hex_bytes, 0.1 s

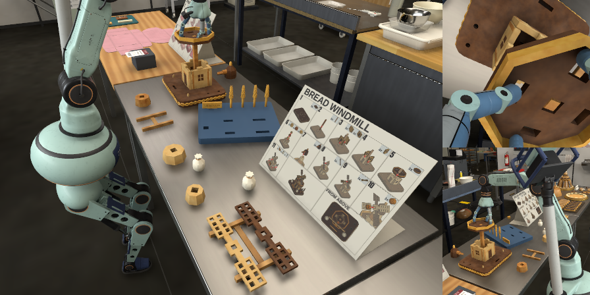R -97 422 1308, -8 99 12, -41 -14 90, 85, tips 0 -3 144, 62 37 149, -66 38 149. Base. Camera 690, 0 61 79, 100 0 0

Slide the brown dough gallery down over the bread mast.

7FD7F68478008008003BC800800800800800800800800800800800800
